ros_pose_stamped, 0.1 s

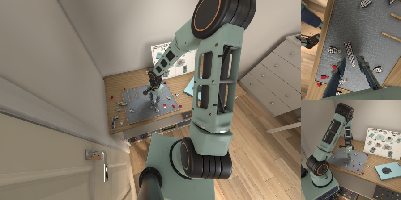R 392 208 54, 0 0 -100, 41 91 0, 40. Base. Camera -14 150 730, 50 11 -86, 22 -98 0
pose: {position: {x: 0.3923, y: 0.2078, z: 0.0541}, orientation: {x: 0.212, y: 0.977, z: 0.000, w: 0.001}}
gripper: {position: 0.0399}
base: {forward: 0.0000, left: 0.0000, turn_left: 0.000}

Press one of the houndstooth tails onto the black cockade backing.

pose: {position: {x: 0.3925, y: 0.2073, z: 0.0534}, orientation: {x: 0.213, y: 0.977, z: 0.000, w: 0.001}}
base: {forward: -0.0001, left: -0.0002, turn_left: 0.000}
